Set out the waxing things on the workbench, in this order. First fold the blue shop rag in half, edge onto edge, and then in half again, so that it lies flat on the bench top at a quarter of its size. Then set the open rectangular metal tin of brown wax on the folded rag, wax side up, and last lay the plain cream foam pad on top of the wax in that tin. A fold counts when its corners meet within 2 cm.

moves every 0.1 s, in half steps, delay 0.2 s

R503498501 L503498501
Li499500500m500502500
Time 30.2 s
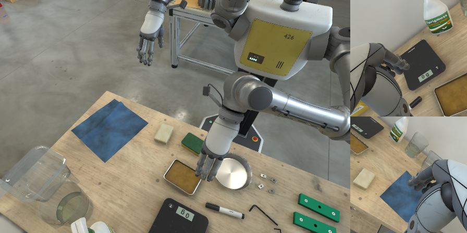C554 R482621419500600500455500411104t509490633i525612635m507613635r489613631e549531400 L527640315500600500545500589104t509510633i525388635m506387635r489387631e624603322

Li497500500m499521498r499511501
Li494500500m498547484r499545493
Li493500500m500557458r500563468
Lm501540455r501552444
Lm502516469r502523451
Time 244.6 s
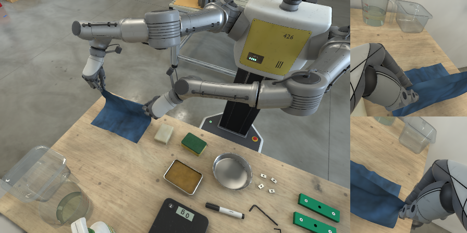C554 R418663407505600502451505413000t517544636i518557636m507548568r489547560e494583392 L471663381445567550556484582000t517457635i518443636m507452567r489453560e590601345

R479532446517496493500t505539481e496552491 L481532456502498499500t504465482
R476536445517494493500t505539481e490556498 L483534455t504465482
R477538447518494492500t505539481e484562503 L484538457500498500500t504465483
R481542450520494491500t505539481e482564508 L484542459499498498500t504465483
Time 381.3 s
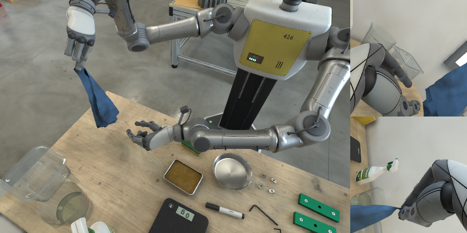C554 R433593363457579457544477413000t517542635i518554635m507548568r489547560e461625454 L465650348419521554556505583014t515471634i516428635m507453580r489457571e606631335

R506498499500474526500t505538481
R504498500501476528500t505538481
R504498498502478525500t505538481
R504498500501480522500t505538481
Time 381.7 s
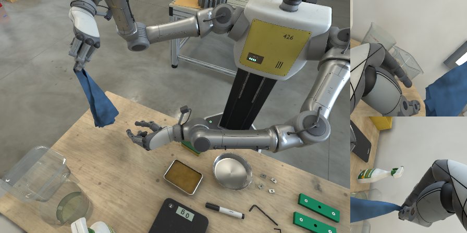C554 R433593362451570449562488423000t517542635i518554635m507548568r489547560e461625456 L465650348419521554556505583014t515471634i516428635m507453580r489457571e606631335

R504498500501484517500t505538481
R503498501501488513500t505538481
R503496501501492506500t505538481
Rt505538481
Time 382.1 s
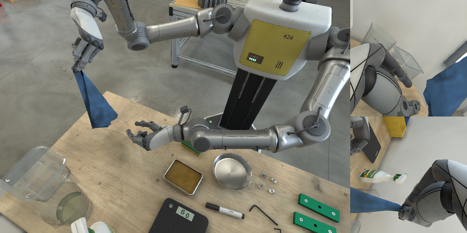C554 R433592361448563443573499432000t517542635i518554635m507548568r489547560e460625456 L465650348419521554556505583014t515471634i516428635m507453580r489457571e606631335

Rt505538481
R505498502501500502500t505538481
Rt505538481
Rt505538481
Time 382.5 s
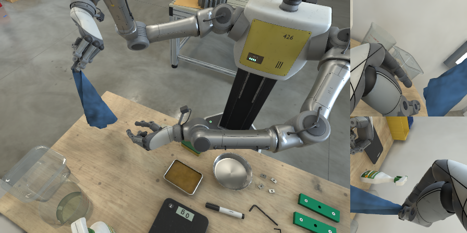C554 R433592361448562441575500434000t517542635i518554635m507548568r489547560e460625456 L465650348419521554556505583014t515471634i516428635m507453580r489457571e606631335

Rt505538481
Rt505538481
Rt505538481
Rt505538481
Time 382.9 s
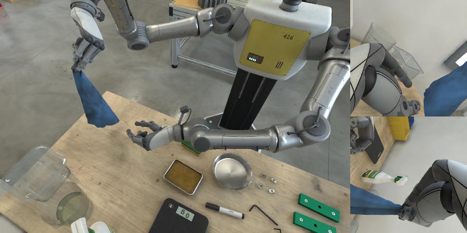C554 R433592361448562441575500434000t517542635i518554635m507548568r489547560e460625456 L465650348419521554556505583014t515471634i516428635m507453580r489457571e606631335

Rt505538481
Rt505538481
Rt505538481
Rt505538481
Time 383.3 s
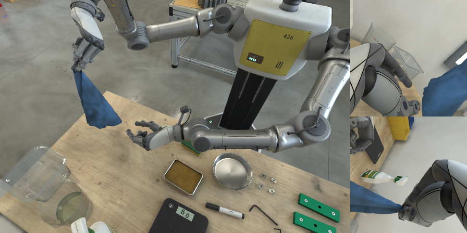C554 R433592361448562441575500434000t517542635i518553635m507548568r489547560e460625456 L465650348419521554556505583014t515471634i516428635m507453580r489457571e606631335

Rt505538481
Rt505538481
Rt505538481
Rt505538481
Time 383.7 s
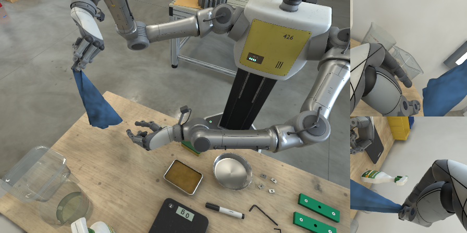C554 R433592361448562441575500434000t517542635i518553635m507548568r489547560e460625456 L465650348419521554556505583014t515471634i516428635m507453580r489457571e606631335

Rt505538481
Rt505538481
Rt505538481
Rt505538481
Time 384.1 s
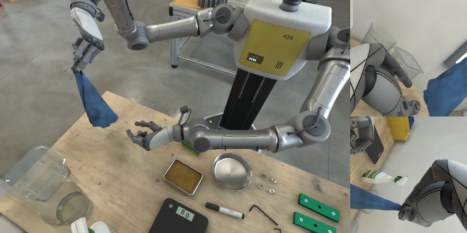C554 R433592361448562441575500434000t517542635i518553635m507548568r489547560e460625456 L465650348419521554556505583014t515471634i516428635m507453580r489457571e606631335

Rt505538481
Rt505538481
Rt505538481
Rt505538482
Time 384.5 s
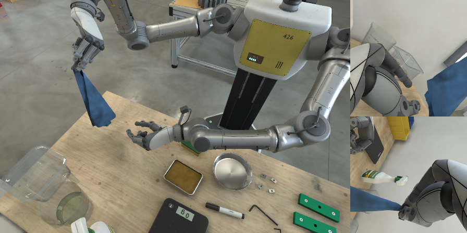C554 R433592361448562441575500434000t517542635i518554635m507548568r489547560e460625456 L465650348419521554556505583014t515471634i516428635m507453580r489457571e606631335

Rt505537482
Rt505537482i507466481
Rt505537482
Rt505537482
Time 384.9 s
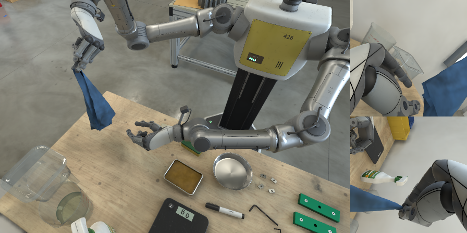C554 R433592361448562441575500434000t517544635i518555635m507548568r489547560e460625456 L465650348419521554556505583014t515471634i516428635m507453580r489457571e606631335

Rt505537482
Rt505537482
Rt505537482
Rt505537482
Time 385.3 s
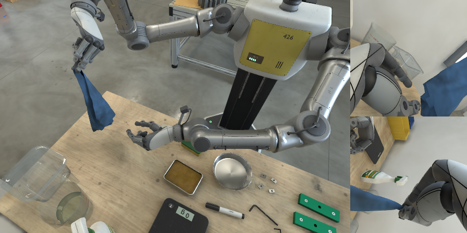C554 R433592361448562441575500434000t517543635i518555635m507548568r489547560e460625456 L465650348419521554556505583014t515471634i516428635m507453580r489457571e606631335

Rt505537482
Rt505537482
Rt505537482
Rt505537482
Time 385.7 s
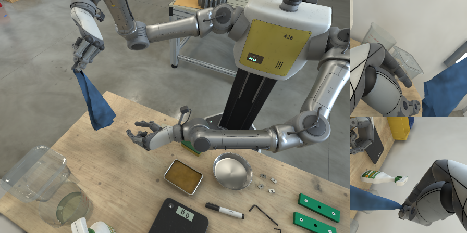C554 R433592361448562441575500434000t517543635i518554635m507548568r489547560e460625456 L465650348419521554556505583014t515471634i516428635m507453580r489457571e606631335

Rt505537482
Rt505537482
Rt505537482
Rt505537482
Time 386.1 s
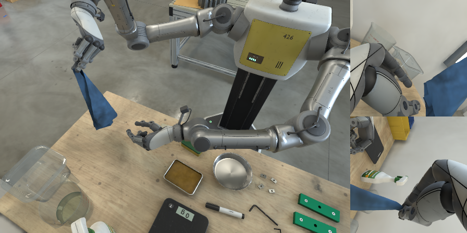C554 R433592361448562441575500434000t517543635i518554635m507548568r489547560e460625456 L465650348419521554556505583014t515471634i516428635m507453580r489457571e606631335

Rt505537482
Rt505537482
Rt505538481
Rt505537482
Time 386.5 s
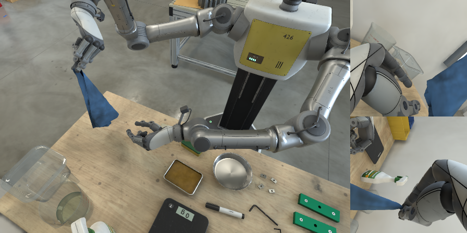C554 R433592361448562441575500434000t517543635i518554635m507548568r489547560e460625456 L465650348419521554556505583014t515471634i516428635m507453580r489457571e606631335

Rt505537482
Rt505537482
Rt505537482
Rt505537482
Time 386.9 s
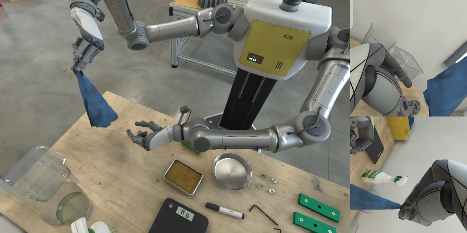C554 R433592361448562441575500434000t517543635i518554635m507548568r489547560e460625456 L465650348419521554556505583014t515471634i516428635m507453580r489457571e606631335

Rt505537482
Rt505537482
Rt505537482
Rt505537482
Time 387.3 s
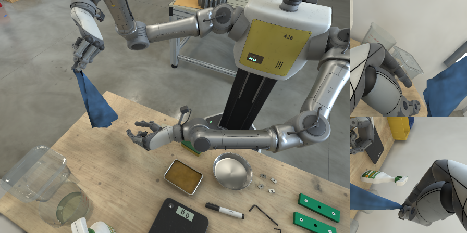C554 R433592361448562441575500434000t517543635i518554635m507548568r489547560e460625456 L465650348419521554556505583014t515471634i516428635m507453580r489457571e606631335

Rt505537482
Rt505537482
Rt505538481
Rt505538482
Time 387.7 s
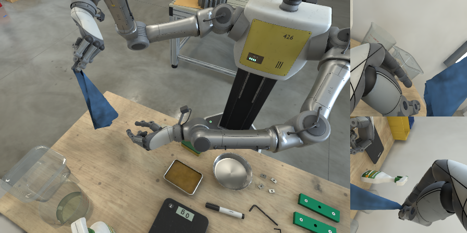C554 R433592361448562441575500434000t517543635i518554635m507548568r489547560e460625456 L465650348419521554556505583014t515471634i516428635m507453580r489457571e606631335

Rt505537482
Rt505537482
Rt505537481
Rt505537481
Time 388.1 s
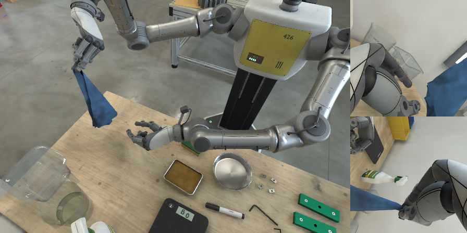C554 R433592361448562441575500434000t517543635i518554635m507548568r489547560e460625456 L465650348419521554556505583014t515471634i516428635m507453580r489457571e606631335

Rt505537482
Rt505537482
Rt505537482
Rt505537482
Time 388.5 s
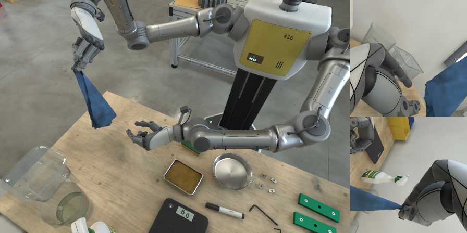C554 R433592361448562441575500434000t517543635i518554635m507548568r489547560e460625456 L465650348419521554556505583014t515471634i516428635m507453580r489457571e606631335

Rt505537482
Rt505537481
Rt505537482
Rt505537482
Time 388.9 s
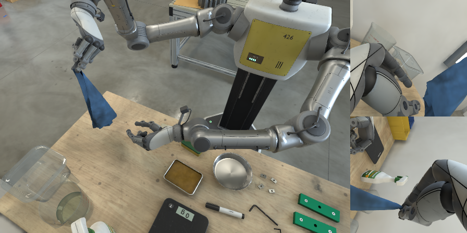C554 R433592361448562441575500434000t517543635i518554635m507548568r489547560e460625456 L465650348419521554556505583014t515471634i516428635m507453580r489457571e606631335

Rt505538482
Rt505537482
Rt505537481
Rt505537481
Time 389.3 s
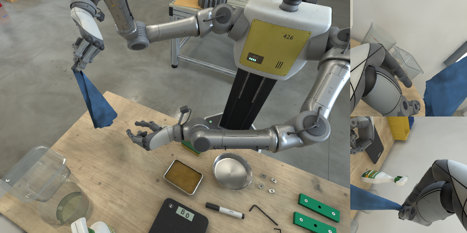C554 R433592361448562441575500434000t517543635i518554635m507548568r489547560e460625456 L465650348419521554556505583014t515471634i516428635m507453580r489457571e606631335

Rt505537481
Rt505537482
Rt505537482
Rt505537482
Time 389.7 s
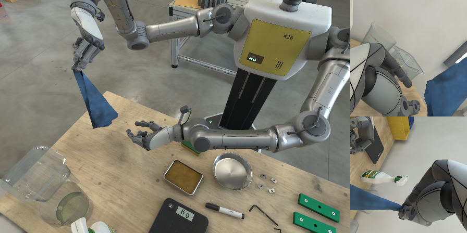C554 R433592361448562441575500434000t517543635i518554635m507548568r489547560e460625456 L465650348419521554556505583014t515471634i516428635m507453580r489457571e606631335

Rt505538482
Rt505538481
Rt505538481
Rt505538481
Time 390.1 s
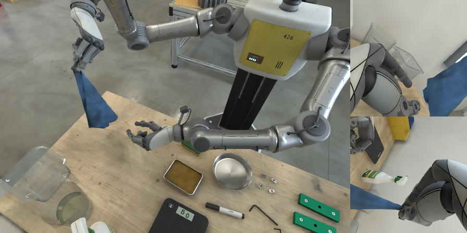C554 R433592361448562441575500434000t517543635i518554635m507548568r489547560e460625456 L465650348419521554556505583014t515471634i516428635m507453580r489457571e606631335

Rt505538481
Rt505538481
Rt505538481
Rt505538481
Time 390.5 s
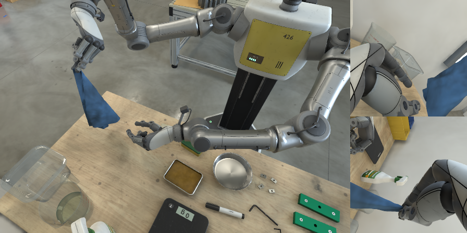C554 R433592361448562441575500434000t517543635i518554635m507548568r489547560e460625456 L465650348419521554556505583014t515471634i516428635m507453580r489457571e606631335

Rt505538481
Rt505538481
Rt505538481
Rt505538481
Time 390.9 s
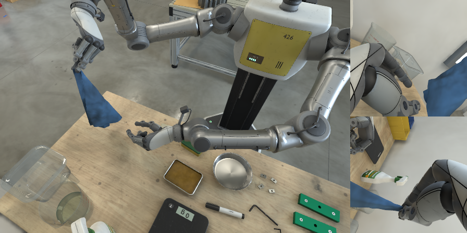C554 R433592361448562441575500434000t517543635i518554635m507548568r489547560e460625456 L465650348419521554556505583014t515471634i516428635m507453580r489457571e606631335

Rt505538481
Rt505538481
Rt505538481
Rt505538481
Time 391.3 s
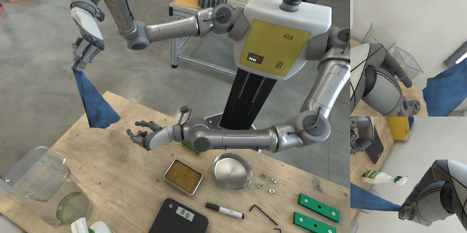C554 R433592361448562441575500434000t517543635i518554635m507548568r489547560e460625456 L465650348419521554556505583014t515471634i516428635m507453580r489457571e606631335

Rt505538481
Rt505538481
Rt505538481
Rt505538481
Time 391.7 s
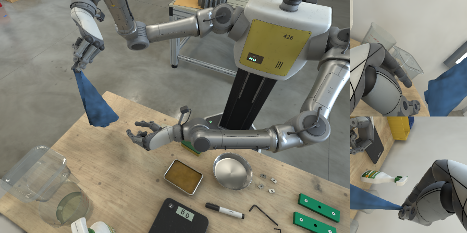C554 R433592361448562441575500434000t517543635i518554635m507548568r489547560e460625456 L465650348419521554556505583014t515471634i516428635m507453580r489457571e606631335

Rt505538481
Rt505538481
Rt505538481
Rt505538481
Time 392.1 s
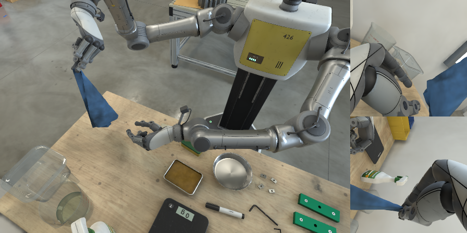C554 R433592361448562441575500434000t517543635i518554635m507548568r489547560e460625456 L465650348419521554556505583014t515471634i516428635m507453580r489457571e606631335

Rt505538481
Rt505538481
Rt505538481
Rt505538481
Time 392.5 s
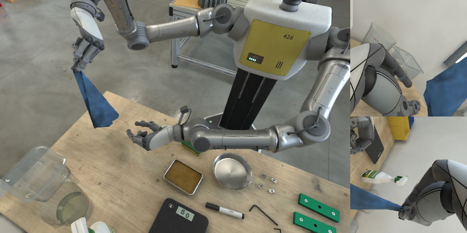C554 R433592361448562441575500434000t517543635i518554635m507548568r489547560e460625456 L465650348419521554556505583014t515471634i516428635m507453580r489457571e606631335

Rt505538481
Rt505538481
Rt505538481
Rt505538481
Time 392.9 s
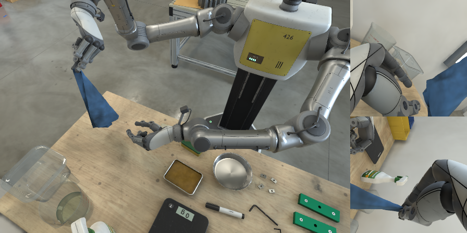C554 R433592361448562441575500434000t517543635i518554635m507548568r489547560e460625456 L465650348419521554556505583014t515471634i516428635m507453580r489457571e606631335

Rt505538481
Rt505538481
Rt505538481
Rt505538481
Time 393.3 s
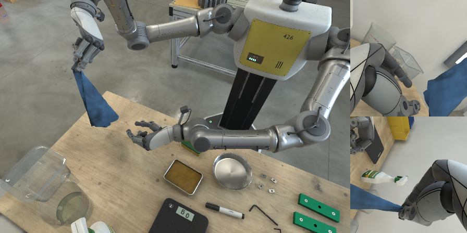C554 R433592361448562441575500434000t517543635i518554635m507548568r489547560e460625456 L465650348419521554556505583014t515471634i516428635m507453580r489457571e606631335

Rt505538481
Rt505538481
Rt505538481
Rt505538481
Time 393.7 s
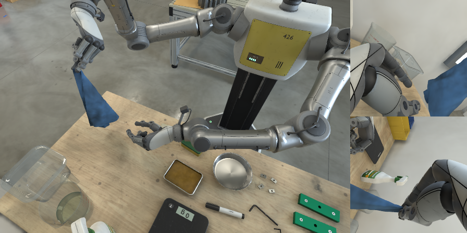C554 R433592361448562441575500434000t517543635i518554635m507548568r489547560e460625456 L465650348419521554556505583014t515471634i516428635m507453580r489457571e606631335

Rt505538481
Rt505538481
Rt505538481
Rt505538481
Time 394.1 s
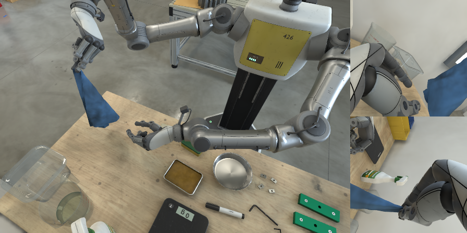C554 R433592361448562441575500434000t517543635i518554635m507548568r489547560e460625456 L465650348419521554556505583014t515471634i516428635m507453580r489457571e606631335

Rt505538481
Rt505538481
Rt505538481
Rt505538481
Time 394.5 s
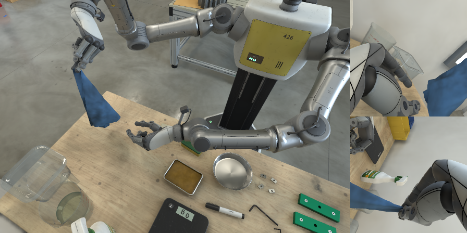C554 R433592361448562441575500434000t517543635i518554635m507548568r489547560e460625456 L465650348419521554556505583014t515471634i516428635m507453580r489457571e606631335

Rt505538481
Rt505538481
Rt505538481
Rt505538481
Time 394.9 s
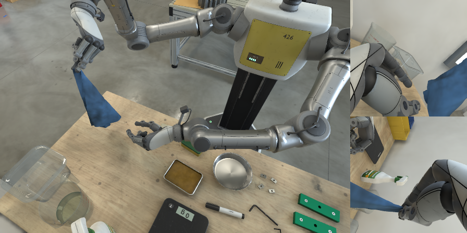C554 R433592361448562441575500434000t517543635i518554635m507548568r489547560e460625456 L465650348419521554556505583014t515471634i516428635m507453580r489457571e606631335

Rt505538481
Rt505538481
Rt505538481
Rt505538481
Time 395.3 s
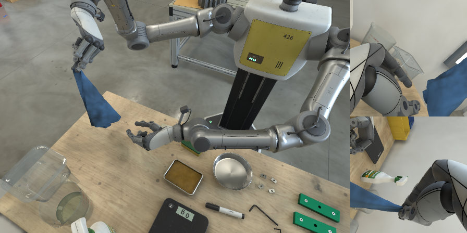C554 R433592361448562441575500434000t517543635i518554635m507548568r489547560e460625456 L465650348419521554556505583014t515471634i516428635m507453580r489457571e606631335

Rt505538481
Rt505538481
Rt505538481
Rt505538481
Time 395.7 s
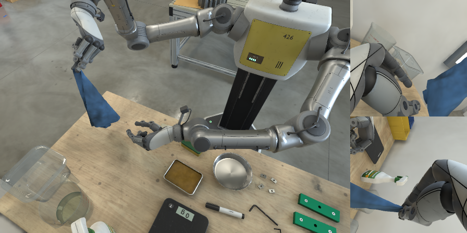C554 R433592361448562441575500434000t517543635i518554635m507548568r489547560e460625456 L465650348419521554556505583014t515471634i516428635m507453580r489457571e606631335

Rt505538481
Rt505538481
Rt505538481
Rt505538481
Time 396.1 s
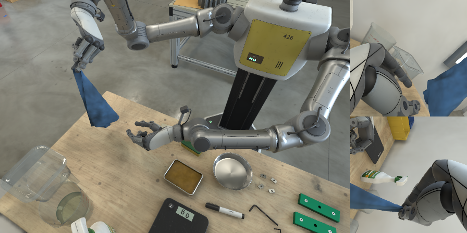C554 R433592361448562441575500434000t517543635i518554635m507548568r489547560e460625456 L465650348419521554556505583014t515471634i516428635m507453580r489457571e606631335

Rt505538481
Rt505538481
Rt505538481
Rt505538481
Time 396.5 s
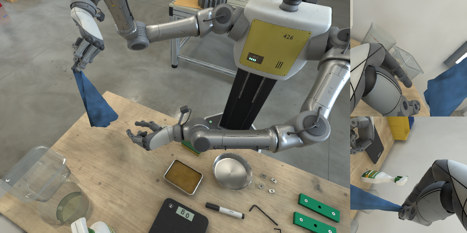C554 R433592361448562441575500434000t517543635i518554635m507548568r489547560e460625456 L465650348419521554556505583014t515471634i516428635m507453580r489457571e606631335

Rt505538481
Rt505538481
Rt505538481
Rt505538481
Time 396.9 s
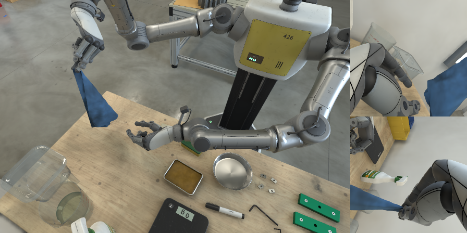C554 R433592361448562441575500434000t517543635i518554635m507548568r489547560e460625456 L465650348419521554556505583014t515471634i516428635m507453580r489457571e606631335

Rt505538481
Rt505538481
Rt505538481
Rt505538481
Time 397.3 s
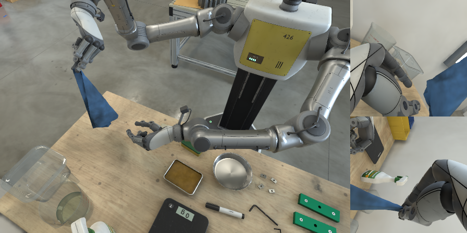C554 R433592361448562441575500434000t517543635i518554635m507548568r489547560e460625456 L465650348419521554556505583014t515471634i516428635m507453580r489457571e606631335

Rt505538481
Rt505538481
Rt505538481
Rt505538481
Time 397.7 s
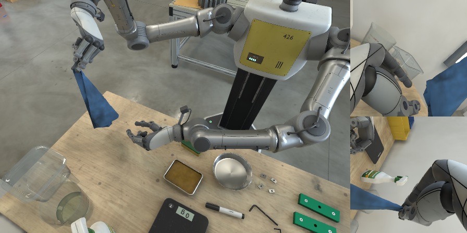C554 R433592361448562441575500434000t517543635i518554635m507548568r489547560e460625456 L465650348419521554556505583014t515471634i516428635m507453580r489457571e606631335

Rt505538481
Rt505538481
R506498504499494503500t505538481 L504498505500502500500
R508498509500488504500t505538481 L504496505498506501500
R511498515502480506500t505538481 L504496505497508499500
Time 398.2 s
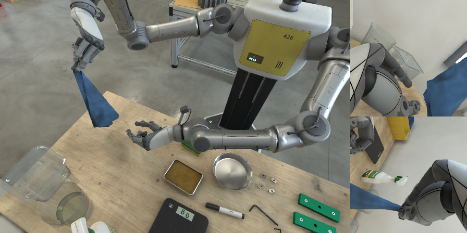C554 R433592361448562441575501434000t517543635i518554635m507548568r489547560e460625456 L465650348419521554556505582014t515471634i516428635m507453580r489457571e606631335

R512498519504476509500t505538481 L506496504497510499500
R515498520503470512500t505538481 L506496504497512499500
R518500521505468511500t505538481 L507496501497512497500
R518500521505466511500t505538481 L506496504495512498500
